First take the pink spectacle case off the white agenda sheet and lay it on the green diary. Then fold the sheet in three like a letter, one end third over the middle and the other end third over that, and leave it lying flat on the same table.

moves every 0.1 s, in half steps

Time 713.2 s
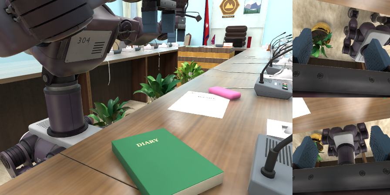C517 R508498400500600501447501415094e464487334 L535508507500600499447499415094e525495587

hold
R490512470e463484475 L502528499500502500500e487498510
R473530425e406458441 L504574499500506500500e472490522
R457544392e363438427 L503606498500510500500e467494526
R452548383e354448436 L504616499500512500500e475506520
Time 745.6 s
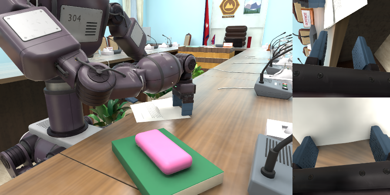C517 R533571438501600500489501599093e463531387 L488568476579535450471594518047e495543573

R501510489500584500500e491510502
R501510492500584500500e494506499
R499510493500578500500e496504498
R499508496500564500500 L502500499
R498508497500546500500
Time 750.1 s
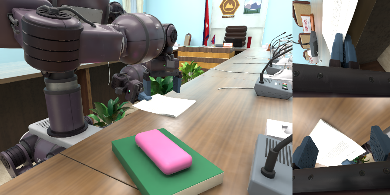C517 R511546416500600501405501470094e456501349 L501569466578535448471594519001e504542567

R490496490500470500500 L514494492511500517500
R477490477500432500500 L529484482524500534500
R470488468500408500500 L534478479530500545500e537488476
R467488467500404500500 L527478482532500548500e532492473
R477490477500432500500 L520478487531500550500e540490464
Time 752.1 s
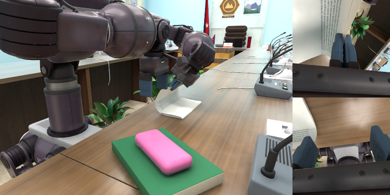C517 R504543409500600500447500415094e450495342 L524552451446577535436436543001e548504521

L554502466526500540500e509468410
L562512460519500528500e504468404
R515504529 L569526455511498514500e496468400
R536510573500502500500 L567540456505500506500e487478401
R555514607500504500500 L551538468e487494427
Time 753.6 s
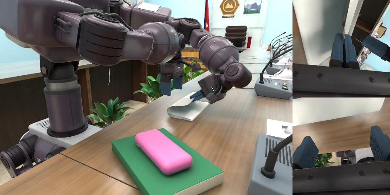C517 R523553443500600501445500416094e473502372 L543559439431557545453418531001e546496492

hold
R515516491 L508500497499500498500
R531536481 L514504492498500497500
R530546480 L516506488
R517542487e493526508 L514506489498500497500
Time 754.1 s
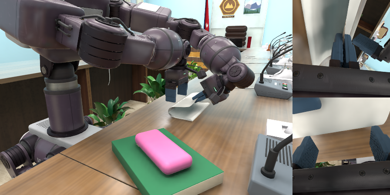C517 R528559440500600501445500416094e473504373 L545560437432558544451419532001e546497490

R506538495e492524506 L512508493498500497500
R500536500 L511512494496500495500
R497534502 L506518495498500494500
R497534502 L503518498498500494500
R497532502 L500518500496500495500
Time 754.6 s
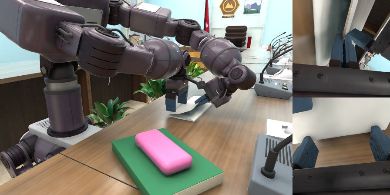C517 R528567439500600501445500416094e472509374 L547563436434562543448421534001e545498489

R497532502 L501518502496500495517
R498520501 L500512500
hold
hold
hold
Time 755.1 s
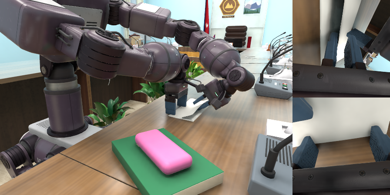C517 R527571440500600500445501416094e471510375 L547565436436564542446423535018e544499489

hold
hold
L503500500
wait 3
L520488487498500497503
L542474475495500494505
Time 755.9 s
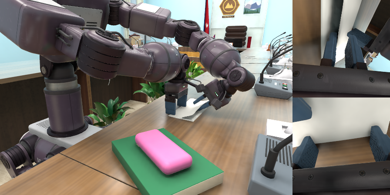C517 R527571440500600500445501416094e472510375 L549565436436564542446424535018e544499488

L551462478489500486500
L546458497486500478500
L542452525481500469500e536434573
L537446545478500464500e541422605
R500496503 L533442563474500460521e535420630
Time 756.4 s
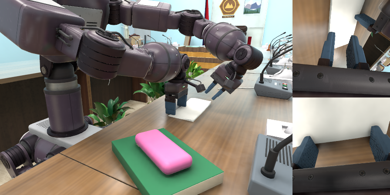C517 R527571440500600501445501416094e472510375 L559555436449579533434439543023e550486498

R502470506 L531442577471500456500e521422645
R511452521 L531440590471500456532e506424652
R533458550 L527436598472500461500e491428651
R545486569 L525440602475500464535
R542516561 L528446605476500466500
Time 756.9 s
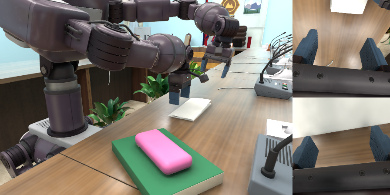C517 R533563449500600501445500416094e477506383 L567537460486599509418483554084e551467536

R527534538 L523454588481500472500
R512544516 L511470550489500483500
R505540504
R502526496
R499498498 L502502499
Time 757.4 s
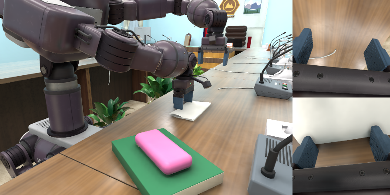C517 R537571453500600501445501416094e479509391 L570531472500600500416500555094e545461552

R499468498
R495438494
R485420481e498470458
R469426463
R454438440
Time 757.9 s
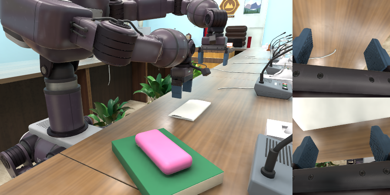C517 R533557450500600501445501416094e478504383 L570531472499600500416500555094e545462552

R441444424
R432448416
R431448417
R434448417
R434448417
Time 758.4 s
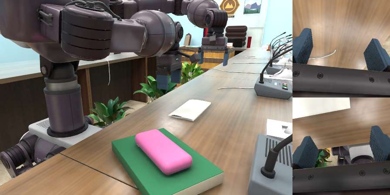C517 R517543430501600501445501416094e467497359 L570531472499600500416499555094e545462552

R434446417
R443454430
R467474460
hold
hold
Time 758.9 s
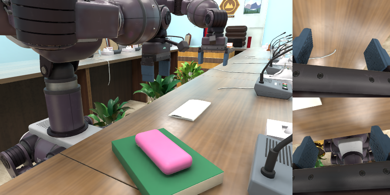C517 R506534416500600501445501416094e456491346 L570531472499600500416499555094e545462552

hold
hold
R500500500
hold
hold
hold
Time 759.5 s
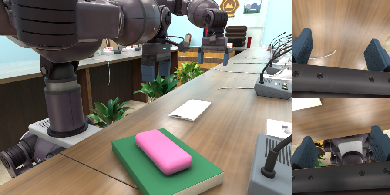C517 R507534416500600501445500416094e456491346 L570531472499600500416499555094e545462552

hold
hold
hold
hold
hold
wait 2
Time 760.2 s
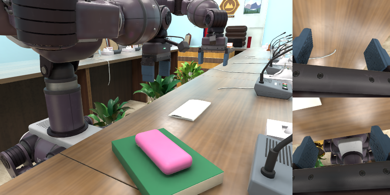C517 R507534416500600501445500416094e456491346 L570531472499600500416499555094e545462552

done
